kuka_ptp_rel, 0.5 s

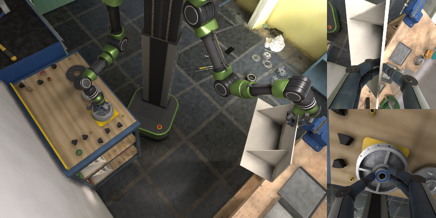R joints 7 -6 101 40 -93 96, 432 -195 946, -2 0 -100, -17 -99 1, 27, tips 0 -22 145, 12 21 146, -12 22 147. L joints 60 41 103 -20 -94 -165, 341 782 1344, 2 23 -97, 7 97 23, 0, tips 0 6 145, 12 -8 146, -12 -8 146. Torso joints 810. Base. Camera 904 296 2176, -44 -9 -89, -33 94 7

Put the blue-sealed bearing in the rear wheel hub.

R: PTP_REL {A1 0.00, A2 -0.03, A3 0.05, A4 0.00, A5 0.00, A6 0.00}
R: GRIP(33.3)
R: SET_thumb({thumb_x 0.0, thumb_y -15.0, thumb_z 3.7})
R: SET_index({index_x 0.0, index_y 12.5, index_z 2.6})
R: SET_middle({middle_x 0.0, middle_y 13.8, middle_z 2.7})
